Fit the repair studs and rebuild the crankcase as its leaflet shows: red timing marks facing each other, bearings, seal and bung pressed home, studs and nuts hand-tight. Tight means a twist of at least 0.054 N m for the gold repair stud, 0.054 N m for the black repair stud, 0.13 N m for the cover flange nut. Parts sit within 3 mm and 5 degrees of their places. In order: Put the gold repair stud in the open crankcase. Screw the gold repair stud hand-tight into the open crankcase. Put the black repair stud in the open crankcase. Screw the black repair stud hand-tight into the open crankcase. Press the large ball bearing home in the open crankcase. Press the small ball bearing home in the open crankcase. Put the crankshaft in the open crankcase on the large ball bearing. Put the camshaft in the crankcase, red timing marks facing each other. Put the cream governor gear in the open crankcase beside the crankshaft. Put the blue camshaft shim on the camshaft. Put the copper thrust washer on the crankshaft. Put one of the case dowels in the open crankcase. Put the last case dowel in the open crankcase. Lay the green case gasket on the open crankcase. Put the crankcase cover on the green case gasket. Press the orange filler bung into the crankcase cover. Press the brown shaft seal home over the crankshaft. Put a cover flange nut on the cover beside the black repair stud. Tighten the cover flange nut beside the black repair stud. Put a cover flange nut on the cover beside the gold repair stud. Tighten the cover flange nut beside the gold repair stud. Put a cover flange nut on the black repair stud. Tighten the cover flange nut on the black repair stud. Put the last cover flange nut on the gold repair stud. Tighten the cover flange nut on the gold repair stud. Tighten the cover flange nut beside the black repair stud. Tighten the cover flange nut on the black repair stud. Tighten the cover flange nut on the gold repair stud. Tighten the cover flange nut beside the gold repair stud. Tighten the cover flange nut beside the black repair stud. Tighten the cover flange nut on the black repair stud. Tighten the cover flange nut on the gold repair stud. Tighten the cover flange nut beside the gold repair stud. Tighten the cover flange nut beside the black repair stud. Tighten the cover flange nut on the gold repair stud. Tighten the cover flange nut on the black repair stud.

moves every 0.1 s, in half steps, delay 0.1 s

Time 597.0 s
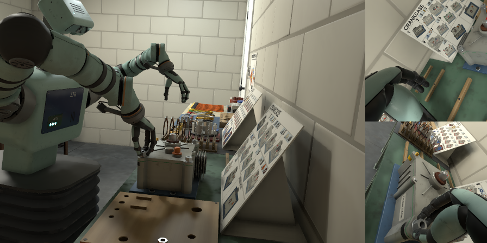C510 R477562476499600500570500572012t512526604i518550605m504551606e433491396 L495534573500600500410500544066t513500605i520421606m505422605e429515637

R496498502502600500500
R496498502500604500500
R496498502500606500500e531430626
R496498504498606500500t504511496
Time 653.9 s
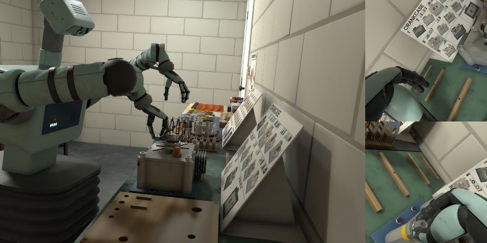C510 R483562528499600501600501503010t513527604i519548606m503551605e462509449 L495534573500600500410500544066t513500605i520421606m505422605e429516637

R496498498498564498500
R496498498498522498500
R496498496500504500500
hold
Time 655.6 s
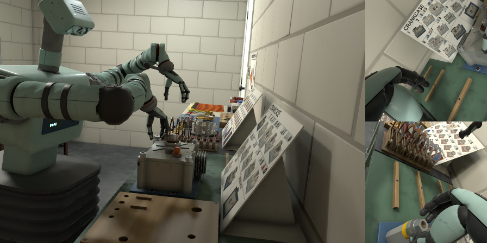C510 R482562528499600499566501575029t513519605i518561605m503560606e463525436 L495534573500600500410500544066t513500605i520421606m505422605e429516637

R500496498502388500500
R500496498502388500500
R498498498500390500500
R498498498500390500500
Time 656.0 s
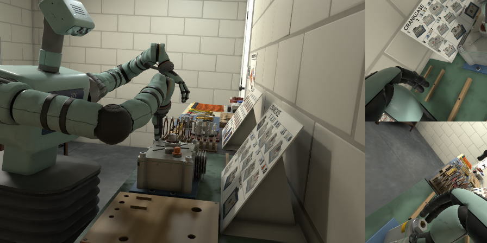C510 R483562527500600499487501599028t513519605i517560605m503560606e463536438 L495534573500600500410500544066t513500605i520421606m505422605e429516637

R496496498500388502500
R496496498500396500500
R498496500500436498500
hold
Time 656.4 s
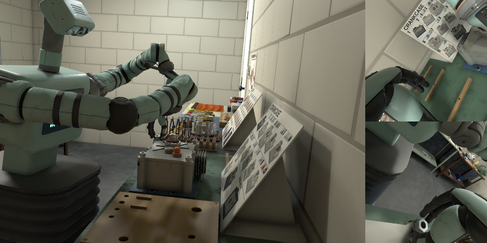C510 R483562527500600501418499558028t513519605i517560605m503560606e463532457 L495534573500600500410500544066t513500605i520421606m505422605e429516637

R496496496
R496498496498500500500
R498498498
hold
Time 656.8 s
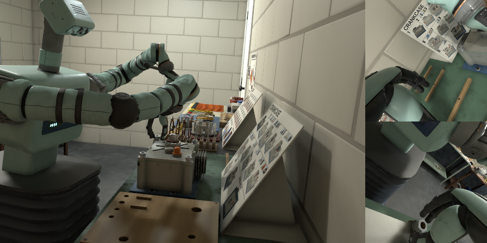C510 R482562527500600500413500549028t513519605i517560605m503560606e463530460 L495534573500600500410500544066t513500605i520421606m505422605e429516637

Rt500503500i500497500m501496500
Rt500506500i500495500m501494500
hold
Rt500505500i500495500m500494500
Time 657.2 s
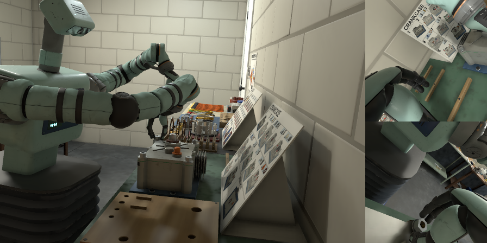C510 R483562527500600500413500549024t513521605i517557605m504557606e463530460 L495534573500600500410500544066t513500605i520421606m505422605e429516637

Rt500504500i500495500m500494500
Rt500505500i500495500m500494500
Rt500503500i500499500m500499499
Rt500505499i500497499m500498499
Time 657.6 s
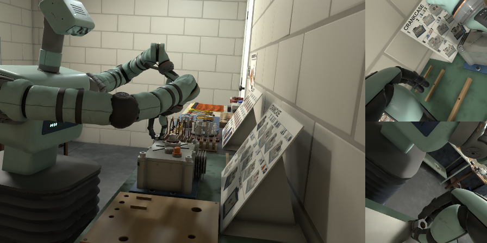C510 R483562527500600500413500549014t513526605i518552606m504551606e463530460 L495534573500600500410500544066t513500605i520421606m505422605e429516637

Rt501510497i500495498m500497498
Rt501513495i500492497m500495498
R496498498500508500500t500508497i500495498m500496498
R496498498500548500500
R496496498500590500500e503536422
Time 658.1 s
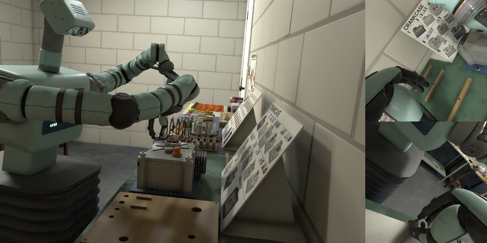C510 R483563527500600499417500556012t513526604i518551605m503551605e463531459 L495534573500600500410500544066t513500605i520421606m505422605e429516637

R496496496500606500500t502509498
R496496498502610500500t503510497i499495499
R496496500502612500500t504511497i499494498m500496498
R496496500502612500500i499493498e496476448
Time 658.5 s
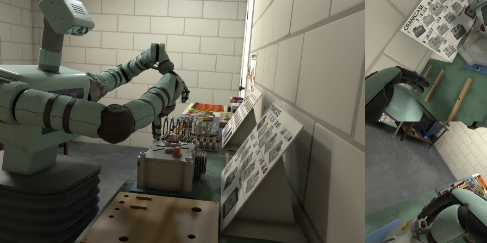C510 R482563527500600499483501599012t512527604i518552605m503551605e463536441 L495534573500600500410500544066t513500605i520421606m505422605e429516637

R496496500502610500500t503511497i499492498m500495499
R496496500502610500500
R496496500502612500500e506436526
R496496502502612500500
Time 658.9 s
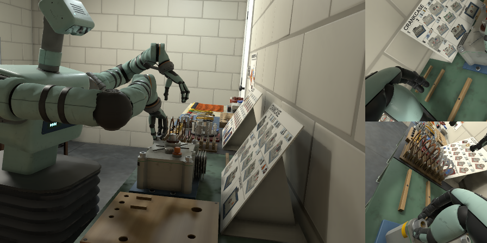C510 R482562527499600500563501578011t512527604i517552605m503551606e463526434 L495534573500600500410500544066t513500605i520421606m505422605e429516637

R498498502500610498500
R498498500500612498500
R498498500500612500500
R498496500500604500500e471430604
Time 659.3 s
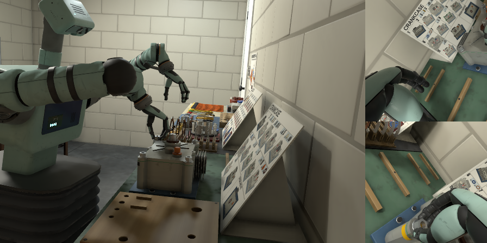C510 R483563528499600502600501504011t512527604i517551605m503550606e462508449 L495534573500600500410500544066t513500605i520421606m505422605e429516637

R498496500498566498500t504512496m501496498
hold
hold
hold
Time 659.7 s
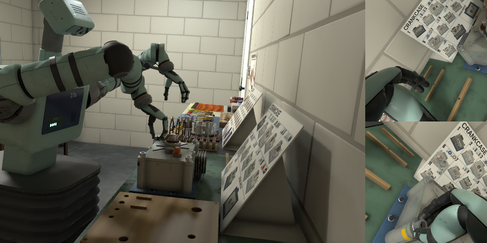C510 R483563528500600501594500465011t512527604i517551605m503551606e458498463 L495534573500600500410500544066t513500605i520421606m505422605e429516637

Rt503509497i500494498m500497498
R498496500500498500500t501503499i500498499m500499499
R498496500500496500500t500499500i500501500m500501500e506514494
R498496500500488500500t500499500i500501500m500502500e509520487
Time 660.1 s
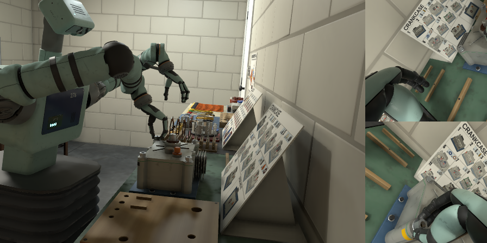C510 R483563528500600501594500466012t512527604i517552605m503551605e458498463 L495534573500600500410500544066t513500605i520421606m505422605e429516637

R498498500500452500500t500498500i500502500m500502500
R496498498500416500500t500498500i500502500m500503500
R496498496500398500500t500495500i500506500m500506500
R496498496502390500500t501494500m500508500
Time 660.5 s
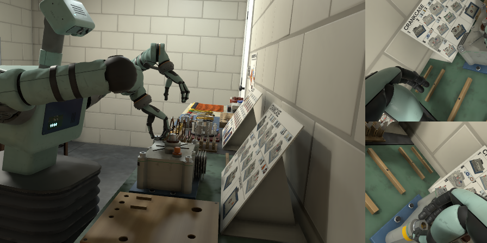C510 R482563528499600500599501511017t511524604i517554605m503554606e462507453 L495534573500600500410501544066t513500605i520421606m505422605e429516637

R496498496502388500500m500505500
R498498496500388498500
R498498498500388498500
R498498498502388500500
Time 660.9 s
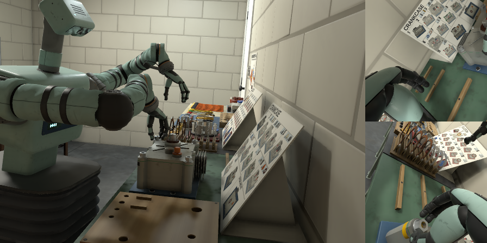C510 R482563527500600499558501582028t512519604i517559605m503560606e463526436 L495534573500600500410500544066t513500605i520421606m505422605e429516637

R500496498502388502500e495552518
R500496496500388502500
R498498496500388502500
R498498498502388500500
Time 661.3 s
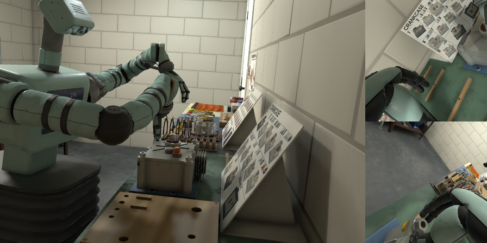C510 R482563527500600499476501597028t512519604i517559605m503560606e462536439 L495534573500600500410500544066t513500605i520421606m505422605e429516637

R498496500500388500500
R496496500500396500500
R496496500500436500500
R496496498498478498500
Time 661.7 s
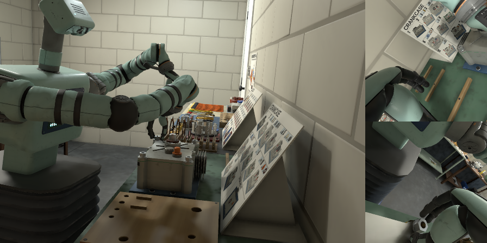C510 R482563527500600501414499551028t512519604i517559605m503560606e463532458 L495534573500600500410500544066t513500605i520421606m505422605e429516637

R498496496498496498500
R498496496
Rt500503501i500497500m500496500
Rt500505501i500494500m500494500
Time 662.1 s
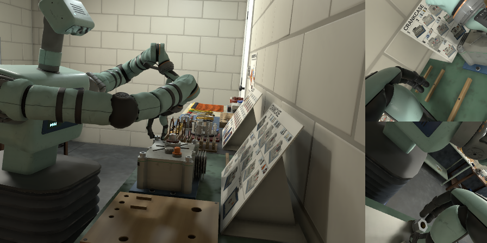C510 R483562527500600500412500547028t512519604i517559605m503560606e463530461 L495534573500600500410500544066t513500605i520421606m505422605e429516637

Rt500505500m500494500
Rt500506500i500494500m500494500
Rt500506500i500494500m500494500
Rt500505500i500494500m500494500
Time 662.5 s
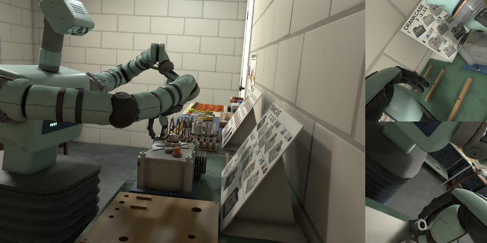C510 R483562527500600500412500548016t512524605i517553606m503553606e463530461 L495534573500600500410500544066t513500605i520421606m505422605e429516637

Rt500500499i500499499m500494499
Rt501505499i500496499m500498499
Rt501510497i500494498m501498498
Rt502515496i500491498m501497498
R498498498500508500500t502516495i500491497m501496498
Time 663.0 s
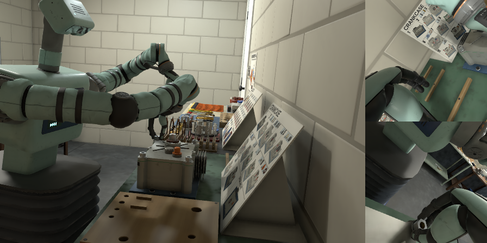C510 R482562527500600500412500548013t512525605i518551606m503550606e463530461 L495534573500600500410500544066t513500605i520421606m505422605e429516637

R496498498500548500500m500495498
R496498496500590500500
R496498496500608500500e500536408
R496498498502612500500
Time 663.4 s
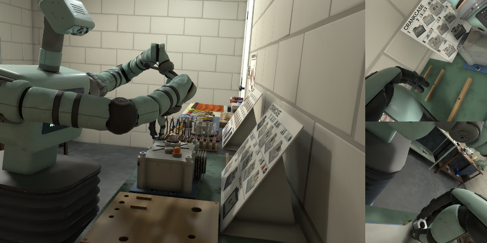C510 R483563527500600499434501575011t511526605i519550606m503550605e463534451 L495534573500600500410500544066t513500605i520421606m505422605e429516637

R496498498502612500500
R496498498502612500500e496476446
R496498498502612500500
R496498500502612500500t504514496i499491497m501494498
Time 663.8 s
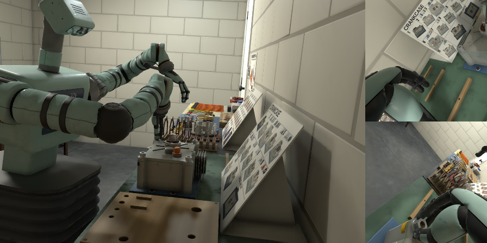C510 R483563527500600499514501599011t511527604i519550606m503550606e462533435 L495534573500600500410500544066t513500605i520421606m505422605e429516637

R496498500502612500500e506438524
R496498500502612500500
R496498500502612500500
R496498502500612500500
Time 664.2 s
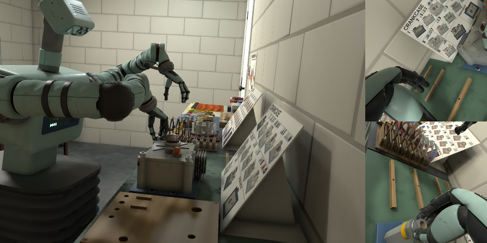C510 R483563527499600500584500554011t511527605i519550606m503550606e463519439 L495534573500600500410500544066t513500605i520421606m505422605e429516637

R496498502500612500500
R498498502500606498500
R498498502500566498500t505514496
hold
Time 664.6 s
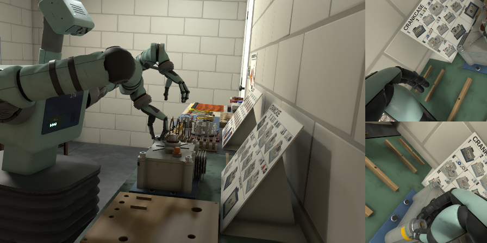C510 R483563527500600501597500474011t511527605i519550606m504550606e459500461 L495534573500600500410500544066t513500605i520421606m505422605e429516637

R498498500500504500500
hold
hold
R498498500t506515496i498491497
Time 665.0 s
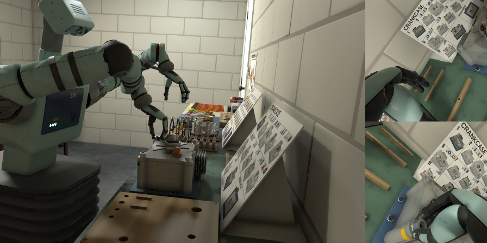C510 R483563527501600501594500465011t511526605i519550606m504550606e458498464 L495534573500600500410500544066t513500605i520421606m505422605e429516637

hold
hold
hold
R498498502500498500500t504512496i500492497m500495498
